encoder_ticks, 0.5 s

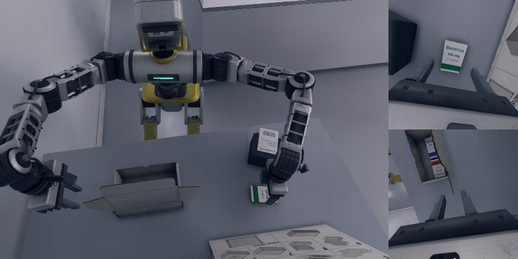R joints 113 24 -98 42 -63 104 -75, 566 -208 254, -5 24 -97, 99 14 -1, 37. L joints 110 61 -114 87 100 -84 -69, 475 376 73, 1 0 -100, 100 -6 1, 88. Torso joints 288. Base. Camera 787 101 887, -57 2 -82, 1 100 1
3335,2322,935,2526,1335,3236,1189,37,3300,2742,748,3043,3183,1096,1258,88,288,0,0,2048

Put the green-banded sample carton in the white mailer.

3335,2322,935,2526,1335,3236,1190,34,3259,2741,742,3047,3163,1135,1270,85,288,0,0,2048
